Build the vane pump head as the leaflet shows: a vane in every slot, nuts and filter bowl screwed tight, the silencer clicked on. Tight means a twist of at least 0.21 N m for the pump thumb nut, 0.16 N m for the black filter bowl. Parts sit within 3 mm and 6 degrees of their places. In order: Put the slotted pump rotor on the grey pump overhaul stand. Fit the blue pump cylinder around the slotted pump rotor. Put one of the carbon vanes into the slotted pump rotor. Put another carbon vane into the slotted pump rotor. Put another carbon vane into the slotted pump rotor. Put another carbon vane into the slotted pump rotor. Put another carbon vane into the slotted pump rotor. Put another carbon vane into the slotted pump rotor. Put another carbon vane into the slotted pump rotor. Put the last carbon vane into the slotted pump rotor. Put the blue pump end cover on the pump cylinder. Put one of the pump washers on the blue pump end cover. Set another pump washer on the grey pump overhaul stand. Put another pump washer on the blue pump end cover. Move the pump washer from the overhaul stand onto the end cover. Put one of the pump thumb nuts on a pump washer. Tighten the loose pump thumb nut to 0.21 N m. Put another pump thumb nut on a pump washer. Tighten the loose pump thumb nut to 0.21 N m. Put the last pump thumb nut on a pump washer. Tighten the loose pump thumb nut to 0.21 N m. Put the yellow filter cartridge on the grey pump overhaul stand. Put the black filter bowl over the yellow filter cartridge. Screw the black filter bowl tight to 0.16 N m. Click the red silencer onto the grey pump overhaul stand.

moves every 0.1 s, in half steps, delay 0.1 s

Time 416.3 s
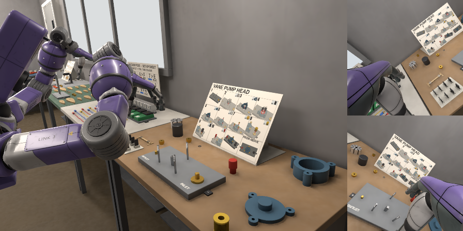C517 R469559466500600500587500549096t515488623i521606624m504606625r487607622e455553392 L396538560500600500413500451096t515512623i521394624m504394625r487393622e332550555

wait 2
Li501500500r500511501
Li502500500m501500500r500542494
Li502500500m502500500r502563467
Lr503551448
Lr503524456
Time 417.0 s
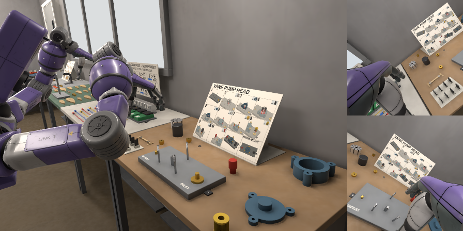C517 R469559466500600500587500549096t515488623i521606624m504606625r487607622e455553392 L396538560500600500413500451096t515512623i523394624m505394625r488449603e332550555

Lr501504478
Lr500501493
Li501502501r500499496
R495498485500498500500e498492480 L504516502t500495501i501506501m500505500r500499497e485504500
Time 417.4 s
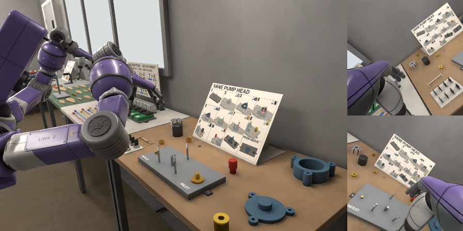C517 R469559466500600500587500549096t515488623i521606624m504606625r487607622e455553392 L396538560500600500413500451096t515512623i523394624m506394625r490461569e332550555

R487496462500492500500e495482448 L508538501500498500500i500506501e465510501
R478490437500488500500e487470415 L514566503t500496501m500505500e452516500
R473486420500484500500e478470400 L519586506500496500500t500495501m500501500e454524501
R469480407500482500500e474484396 L523604507500496500500t500498500m500502500e455534499
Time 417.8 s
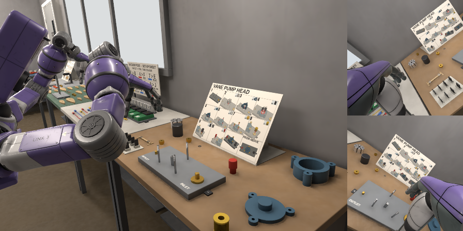C517 R466558457501600500584500554096t515488623i521606624m504606625r487607622e453548377 L398548561500600500413500450092t515507624i524401625m506399625r490460566e324553555

R467480402499480502500e470500404 L523610507500496500500t500499500e458534498
R464482403499480502500e466508410 L519610506498496499500e464536494
R462482402499480502500 L517610505498496499500e467532495
R461482400499480502500 L518606503501496498500e472524495
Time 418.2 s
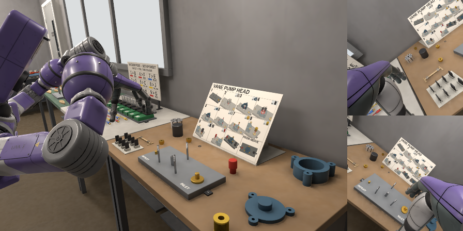C517 R459554437501600500576499565096t515488623i521606624m504606625r487607622e445549357 L402571562499600499415499447090t515506624i523401625m506400625r490460566e316561555

R462480398499480502500 L519602501501496498500
R461478395499480502500 L520600504500496500500
R460478397497480501500 L518596508500496500500
R466482408497482501500 L516582509500496500500
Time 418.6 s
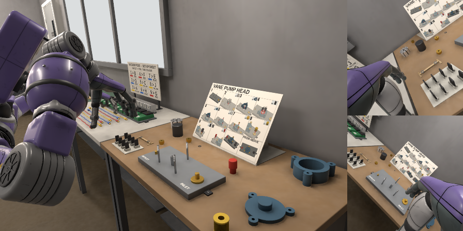C517 R450550416500600501566499575096t515488623i521606624m504606625r487607622e433552340 L406592563499600500417499445090t515506624i523401625m506400625r490460566e314565554

R473488420499486502500 L511568509
R483492446499490502500 L507542505
R494496474 L504518502
L502504501
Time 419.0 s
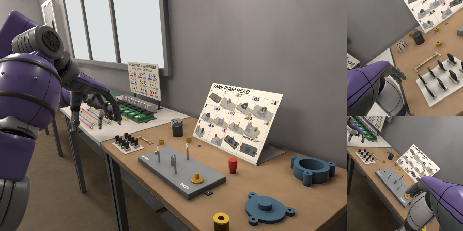C517 R445547402500600500558500581096t515488623i521606624m504606625r487607622e425554332 L408604564499600500417499444090t515506624i523401625m506400625r490460566e314567554

hold
hold
B503500500
B510500500
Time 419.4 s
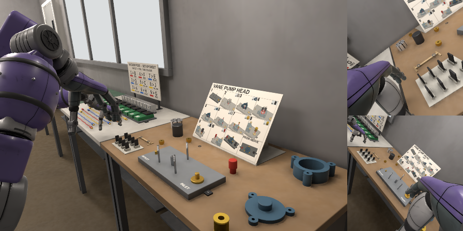C517 R445547402500600500558500581096t515488623i521606624m504606625r487607622e425554332 L409604564500600500417499444090t515506624i523401625m506400625r490460566e314567554

B520499500
B531498500
B541498501
B549498501
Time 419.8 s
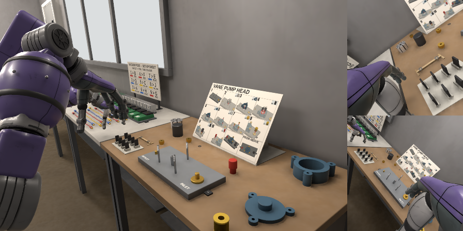C517 R454547406500600500558500581096t515488623i521606624m504606625r487607622e436554337 L417604568500600500417500444090t515506624i523401625m506400625r490460566e324567559

B557498501
L503502503500498500500 B562497500
L504502502 B566497501
B568497501
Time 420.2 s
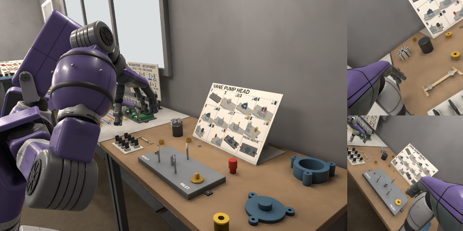C517 R476547417500600500558500581096t515488623i521606624m504606625r487607622e459554349 L439604580500600500418500443090t515506624i523401625m506400625r490460566e347567571

B571497501
B569497500
R498500499 B569497501
B565497501
